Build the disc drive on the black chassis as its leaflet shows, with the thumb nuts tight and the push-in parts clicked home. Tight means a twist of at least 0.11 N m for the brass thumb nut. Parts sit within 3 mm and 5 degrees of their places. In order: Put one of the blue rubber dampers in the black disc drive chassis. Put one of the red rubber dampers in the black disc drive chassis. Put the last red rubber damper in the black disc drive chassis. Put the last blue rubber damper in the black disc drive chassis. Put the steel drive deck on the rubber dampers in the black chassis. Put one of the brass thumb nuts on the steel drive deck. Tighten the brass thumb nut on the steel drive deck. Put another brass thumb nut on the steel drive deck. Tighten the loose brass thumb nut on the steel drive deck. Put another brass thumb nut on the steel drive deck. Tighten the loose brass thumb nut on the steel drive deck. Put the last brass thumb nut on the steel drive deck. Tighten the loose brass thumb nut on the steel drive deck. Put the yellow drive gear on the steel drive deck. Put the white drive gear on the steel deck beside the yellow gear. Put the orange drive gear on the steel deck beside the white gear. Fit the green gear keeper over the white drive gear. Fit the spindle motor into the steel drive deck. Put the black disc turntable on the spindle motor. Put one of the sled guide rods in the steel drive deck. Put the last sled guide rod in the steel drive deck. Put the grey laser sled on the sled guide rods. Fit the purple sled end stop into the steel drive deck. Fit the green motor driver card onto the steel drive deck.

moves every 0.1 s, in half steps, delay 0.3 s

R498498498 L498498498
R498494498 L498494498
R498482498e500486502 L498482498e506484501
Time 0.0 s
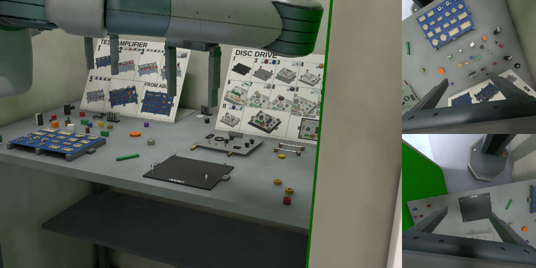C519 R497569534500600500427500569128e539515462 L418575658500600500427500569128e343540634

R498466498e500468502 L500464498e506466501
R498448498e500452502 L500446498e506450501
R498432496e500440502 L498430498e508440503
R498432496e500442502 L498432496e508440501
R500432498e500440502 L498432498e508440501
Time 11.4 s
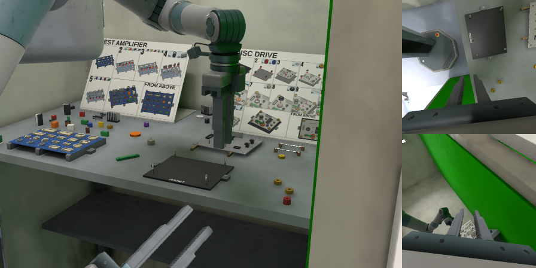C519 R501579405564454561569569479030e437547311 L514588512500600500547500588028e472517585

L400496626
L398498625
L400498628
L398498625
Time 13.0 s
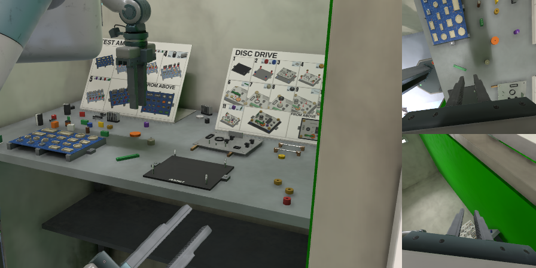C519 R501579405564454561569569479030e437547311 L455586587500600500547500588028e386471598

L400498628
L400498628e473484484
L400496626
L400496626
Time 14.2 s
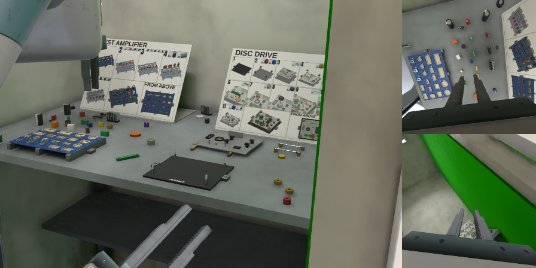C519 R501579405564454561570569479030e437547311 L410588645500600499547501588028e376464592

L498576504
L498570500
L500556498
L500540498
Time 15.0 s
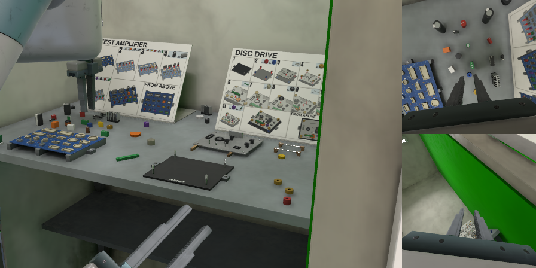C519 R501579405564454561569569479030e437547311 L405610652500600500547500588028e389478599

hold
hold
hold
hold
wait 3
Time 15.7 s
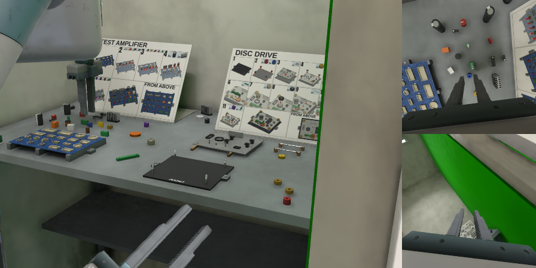C519 R501579405564454561569569479030e437547311 L405611652500600500547500588028e390478599

L502496496
hold
hold
L502498496
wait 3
L500500498
L502506498
L504522498
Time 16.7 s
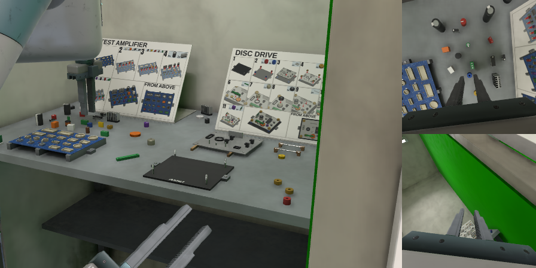C519 R501579405564454561569569479030e437547311 L405611651500600500547500588028e389478599

L506538499
L504550498
L502556498
L500544498
L498530496
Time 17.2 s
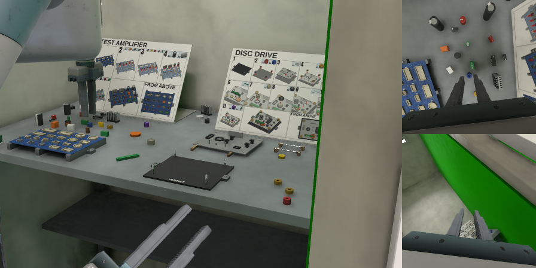C519 R501579405564454561569569479030e437547311 L406613651500600500547500588028e392480600

L500514498
hold
hold
hold
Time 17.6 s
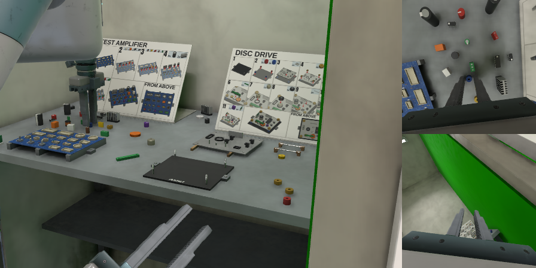C519 R501579405564454561569569479030e437547311 L406621651500600500547500588028e397486601

L500498498500500500472
hold
hold
hold
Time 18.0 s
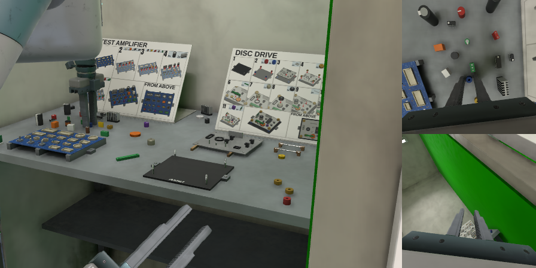C519 R501579405564454561569569479030e437547311 L406622651500600500547500588021e398486601

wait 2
L500488498
L500476498
L500458498
L500444498
L500432496
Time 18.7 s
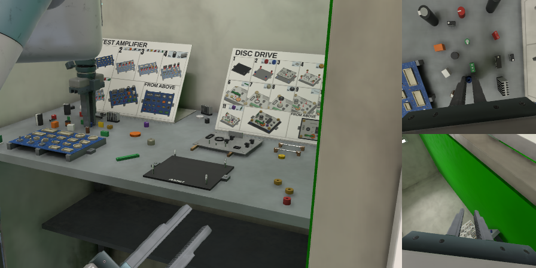C519 R501579405564454561569569479030e437547311 L406622651500600500547500588016e397486601

L505428490
L516432473
L530444453
L547460424
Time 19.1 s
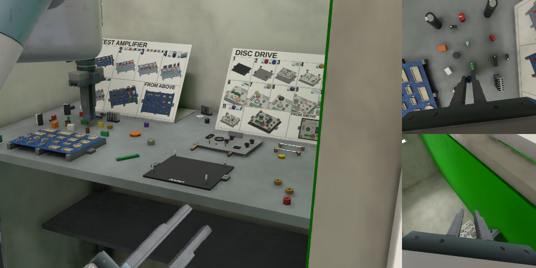C519 R501579405564454561569569479030e437547311 L406615651500600500547500588016e393481600

L563476399
L577488378
L586494367
L589498359
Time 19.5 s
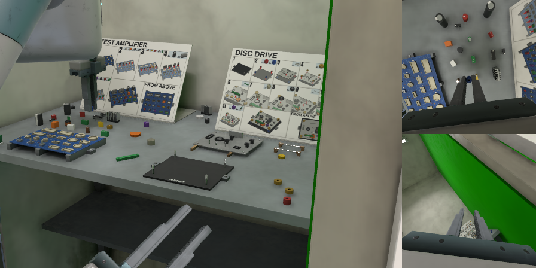C519 R501579405564454561570569479030e437547311 L410606644500600500547500588016e383471597

L589498357
L589498357e510510505
L591498358e513520507
L591498358
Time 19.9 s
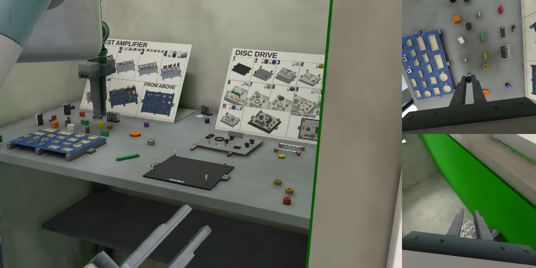C519 R501579405564454561570569479030e437547311 L422605626500600501547500588016e382468596

L591498356
L591496358
L589496357
L589498357
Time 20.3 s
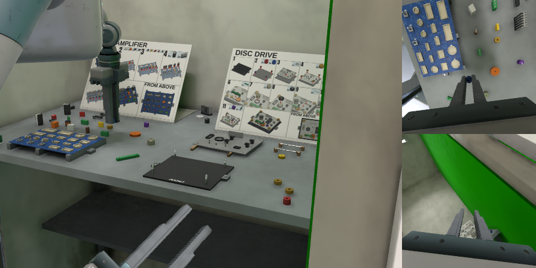C519 R501579405564454561569569479030e437547311 L436605604500600500547500588016e384470597

L589498357
L589498357
L589498357
L587500361e616590508
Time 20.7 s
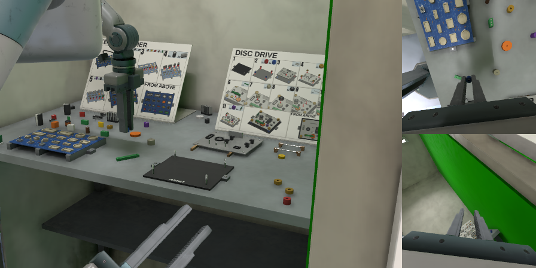C519 R501579405564454561569569479030e437547311 L451605580500600500547500588016e395480601

L582502369e620588503
L570510386e615580496
L556516409
L536524437
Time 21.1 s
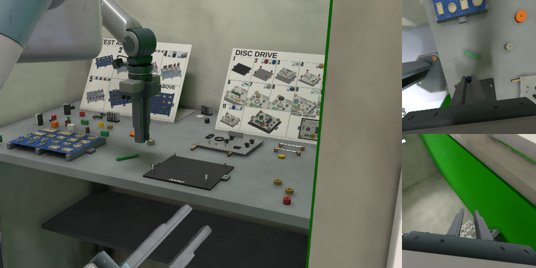C519 R501579405564454561569569479030e437547311 L465605558500600500547500588016e412494603

L521528462
L508526481
L503520490
hold
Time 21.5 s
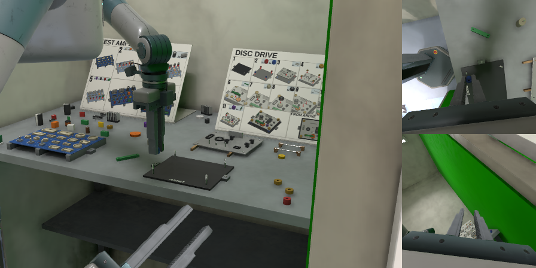C519 R501579405564454561569569479030e437547311 L474608544500600500547500588016e425504601

hold
hold
hold
L498500500500498500500
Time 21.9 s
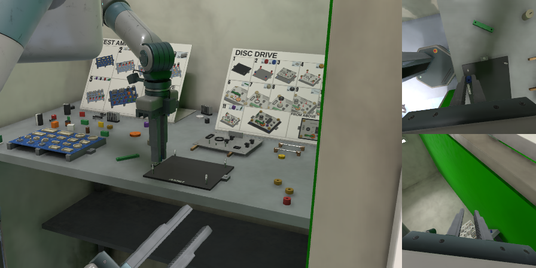C519 R501579405564454561569569479030e437547311 L475611542500600500547500588016e427506601

hold
hold
hold
hold
hold
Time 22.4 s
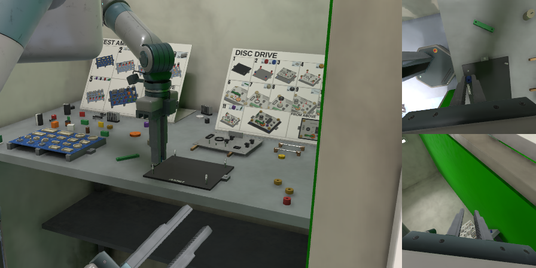C519 R501579405564454561569569479030e437547311 L475611543500600500547500589016e427506601

hold
L498498500
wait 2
L496500500
L492500501
L488500505
L486500505
L485500507
L485500507
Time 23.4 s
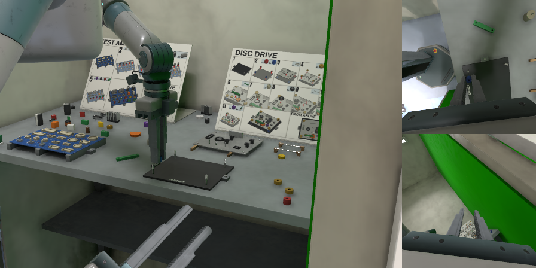C519 R501579405564454561569569479030e437547311 L474611543500600500547500589016e426506601

L485500507
L488502505
L490504503
L494508501
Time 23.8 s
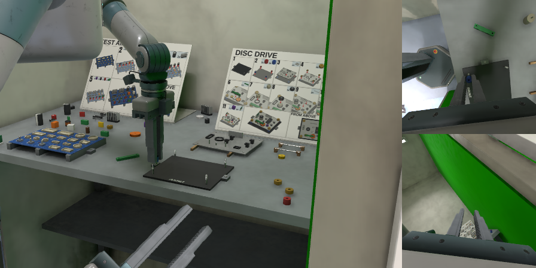C519 R501579405564454561569569479030e437547311 L472612544500600500547500589016e424504601

L496510502
L498512500
L498512500
L498514498
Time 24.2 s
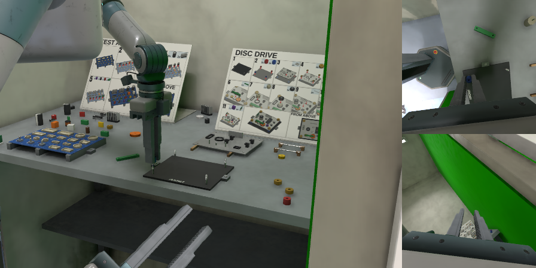C519 R501579405564454561569569479030e437547311 L471613545500600500546500589016e423504601

L498514498
L498514498
L498516498
L498514500
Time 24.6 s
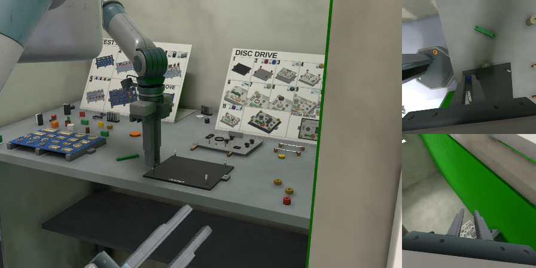C519 R501579405564454561569569479030e437547311 L471615545500600500547500589016e423505601

L498514500
L498514500
L498516500
L498516500
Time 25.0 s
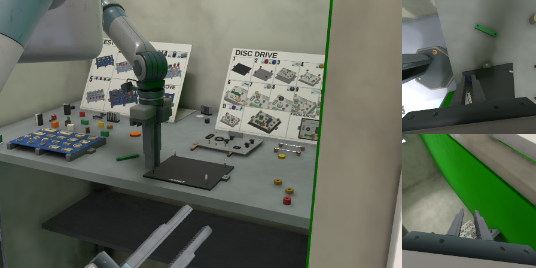C519 R501579405564454561569569479030e437547311 L471617545500600500547500589016e424507600

L498516498
L498514498
L498512500
L498506500
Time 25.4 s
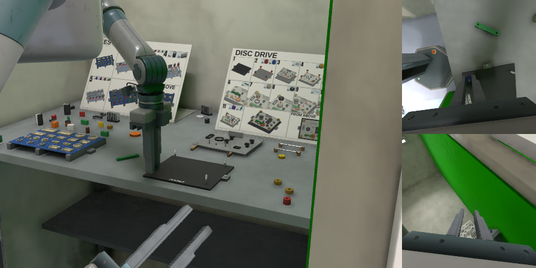C519 R501579405564454561569569479030e437547311 L471620545500600500547500589016e424508600

hold
hold
hold
L498502500
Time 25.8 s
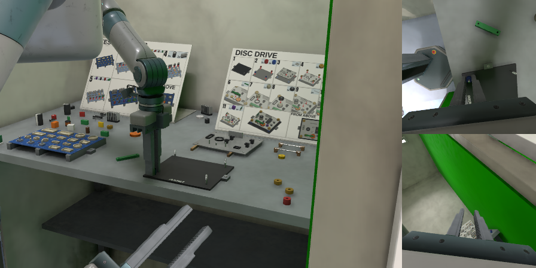C519 R501579405564454561569569479030e437547311 L471621545500600500547500588016e424509600

L498500500500500500514
L498500500500500500507
hold
L500496498
L500496498
hold
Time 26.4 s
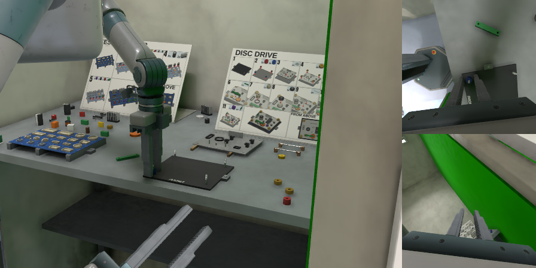C519 R501579405564454561569569479030e437547311 L471621545500600500547500589030e424509600

hold
L500490500
L500480500
L500464498
L500452498
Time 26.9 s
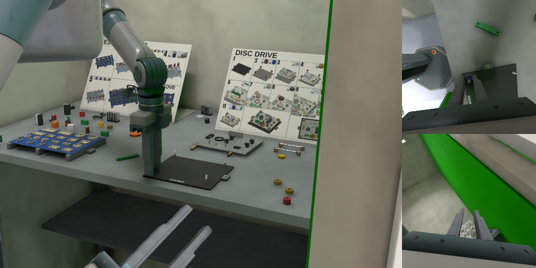C519 R501579405564454561569569479030e437547311 L471621545500600500547500588023e424509600

L502442496
L506438497
L521440490
L542448484500500500505
